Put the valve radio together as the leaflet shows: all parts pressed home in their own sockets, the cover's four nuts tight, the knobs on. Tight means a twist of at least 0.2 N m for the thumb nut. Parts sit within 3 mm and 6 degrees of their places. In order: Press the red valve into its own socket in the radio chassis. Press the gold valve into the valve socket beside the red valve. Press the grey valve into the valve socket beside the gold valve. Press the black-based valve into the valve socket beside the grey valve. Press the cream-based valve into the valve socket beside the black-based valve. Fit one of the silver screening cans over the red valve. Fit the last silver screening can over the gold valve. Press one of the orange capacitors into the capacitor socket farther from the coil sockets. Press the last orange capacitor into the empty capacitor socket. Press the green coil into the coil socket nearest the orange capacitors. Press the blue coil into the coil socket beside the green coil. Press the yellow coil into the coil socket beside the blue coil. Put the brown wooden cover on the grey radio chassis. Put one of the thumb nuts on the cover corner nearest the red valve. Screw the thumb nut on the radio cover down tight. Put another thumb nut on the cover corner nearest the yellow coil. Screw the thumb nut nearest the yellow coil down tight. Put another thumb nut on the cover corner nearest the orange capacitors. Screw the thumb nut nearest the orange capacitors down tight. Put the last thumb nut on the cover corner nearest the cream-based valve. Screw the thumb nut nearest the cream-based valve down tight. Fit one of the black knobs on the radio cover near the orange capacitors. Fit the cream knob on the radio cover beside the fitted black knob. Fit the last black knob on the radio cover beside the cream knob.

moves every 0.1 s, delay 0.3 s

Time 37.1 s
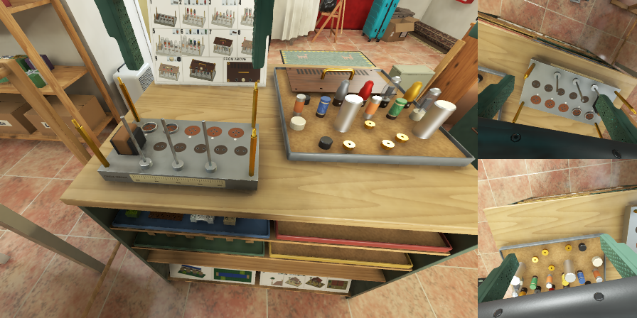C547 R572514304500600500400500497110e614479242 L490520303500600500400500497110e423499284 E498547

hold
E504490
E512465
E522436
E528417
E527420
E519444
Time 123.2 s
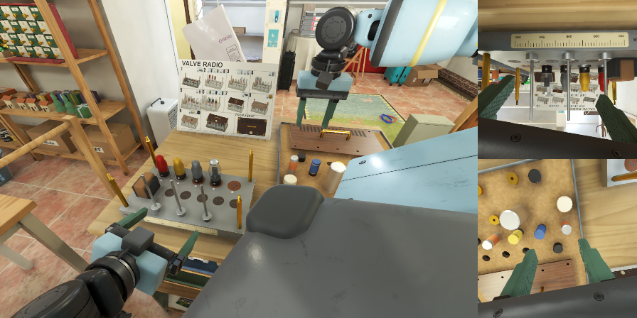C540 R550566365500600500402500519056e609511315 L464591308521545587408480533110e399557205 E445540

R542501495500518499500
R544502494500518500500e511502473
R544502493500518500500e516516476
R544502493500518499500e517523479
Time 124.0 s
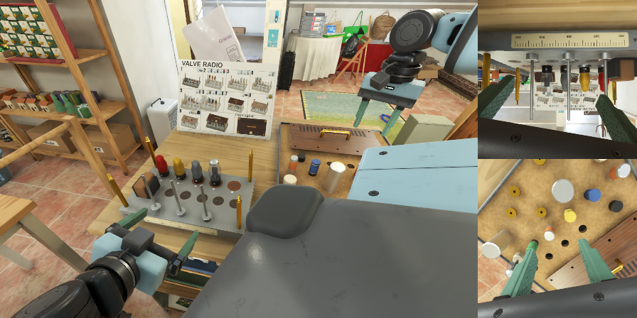C540 R587567361500600500426500567056e621512291 L463591308521545587408480533110e399557205 E445540

R543504496500514499500
R543507496500509500500
R540514495500504500500e505512490
R534521495e507522493
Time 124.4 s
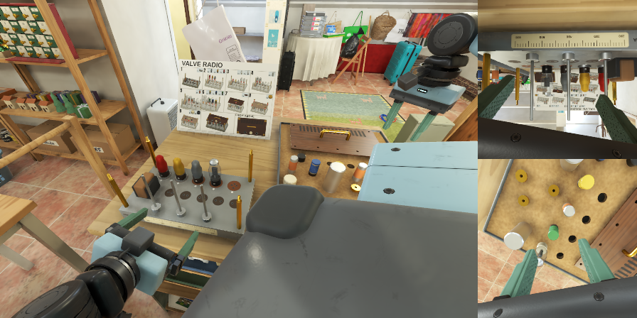C540 R605568358500600500446500584056e624516283 L463591308521545587408480533110e399557205 E445540

R524526496
R514527498500500499500e505517497
R506524499
R502521500
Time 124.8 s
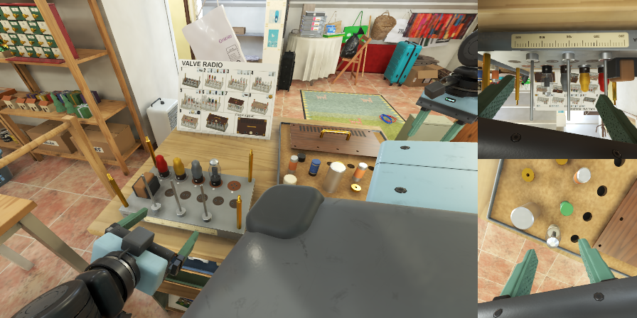C540 R622574356500600500453500588056e626522279 L463591308521545587408480533110e399557205 E445540

R500517500
R500512500
R500506500
hold
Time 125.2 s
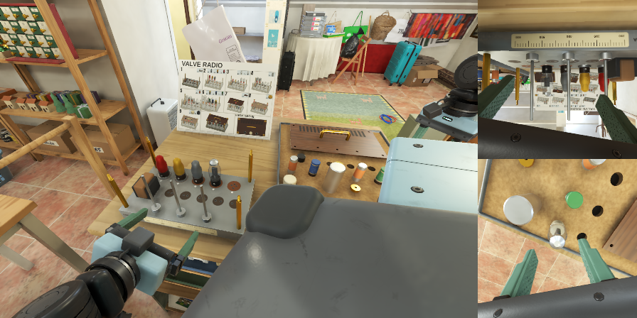C540 R626585355500600500453501589056e628528278 L463591308521545587408480533110e399557205 E445540

hold
R500501500
R503506501
R505511501
R504516501
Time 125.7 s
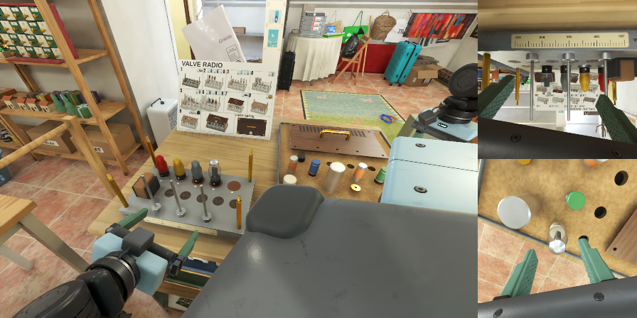C540 R626588355500600500453501588056e628529278 L463591308521545587408480533110e399557205 E445540

R501519500
R500520500
R500519500
R500520500e501511501
